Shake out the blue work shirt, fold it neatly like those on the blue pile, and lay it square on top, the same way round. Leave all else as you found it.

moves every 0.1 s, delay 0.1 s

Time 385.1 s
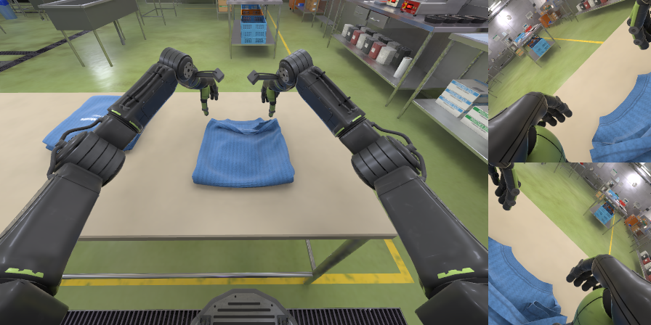C548 R522590400497599514482486597061t515508624i521583625m504586625r487586622l473585610e569568309 L469590405504599513474514404072t515497624i521409625m504409625r487409622l473408608e426565311 E500547

R493501486t500504500i500495500m500495500r500495500l500496500 L485498496500504500500
R492501486t500510500i500495500m500490500r500495500l500495500 L486498496500504500500
R492501486500501500500t500505500i500496500m500495500r500495500 L487498496500503500500
R492501486t500508500i500495500m500491500r500495500l500496500 L489499497500503500500
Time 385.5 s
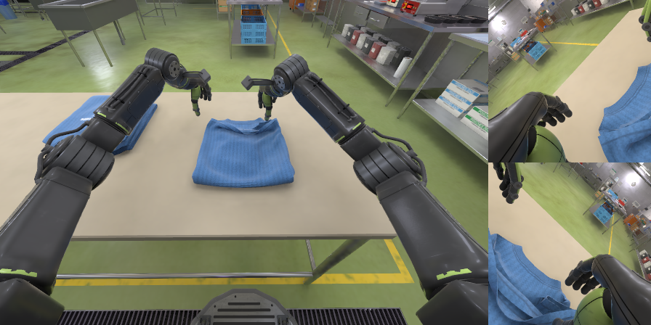C548 R519591394498599514483486597046t515516624i521577625m504578625r487579622l473579609e571571308 L462589403504599513469514406072t515497624i521409625m504409625r487409622l473408608e421566309 E500547

R492502487t500503500m500495500r500494500l500496500 L491499497500503500500
R493502488t500509500i500496500m500495500r500494500l500495500 L492499497500503500500
R492502487500501500500t500504500i500496500m500495500r500494500l500496500 L493499497
R491503487t500505500i500491500r500494500l500495500 L494499497500501500500
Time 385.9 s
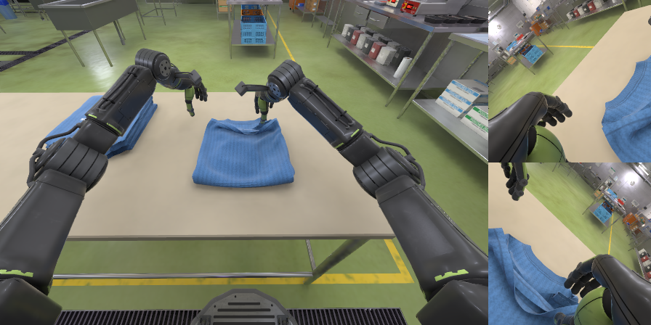C548 R515592389498599514484486598034t515523625i521572625m504571625r487572622l473574609e572574307 L458589403505599513465514407072t515497624i521409625m504409625r487409622l473408608e418566308 E500547

R489505487t500504500i500496500m500495500r500494500l500495500 L494498497
R489505486t499504500i500496500m500495500r500494500l500495500 L495498498500501500500
R489505486t499505500i500496500m500495500r500494500l500495500e499504499 L496499498
R489506488t500505500i500491500m500495500r500494500l500495500e499503499 L496499498500501500500
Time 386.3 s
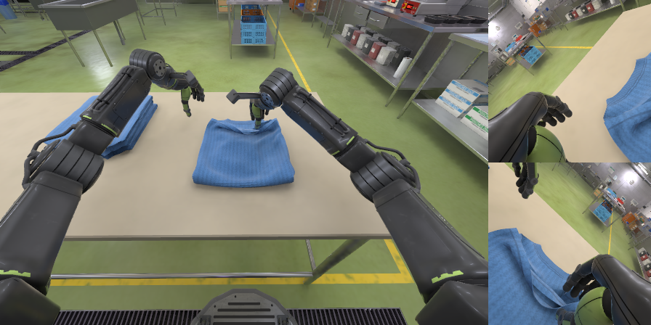C548 R510594383498599514484486598023t515528625i521566625m504565625r487564622l472568609e571576307 L456589402505599513464514408072t515497624i521409625m504409625r487409622l473408608e417567307 E500547

R491507489t500505500i500496500m500495500r500495500l500495500 L496499498
R491508490t500505500i500496500m500495500r500494500l500495500 L497498498
R492509492t500505500i500496500m500495500r500494500l500495500 L498499498500501500500
R493509493t500505500m500495500r500494499l500494500 L499499498
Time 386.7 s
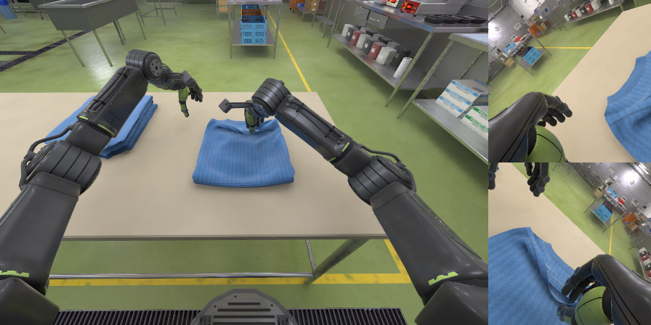C548 R506598379498599514484486598010t515534625i521560625m504559625r487557622l472562609e570578306 L454589402505599513463514408072t515497624i521409625m504409625r487409622l473408608e415567307 E500547

R496511495t500505500i500495500m500495500r500495499l500494500
R497513497t500505500i500495500m500495500l500494500
R498515498t500505500i500495500m500496500
R498516499t500505498i500498499m500498499
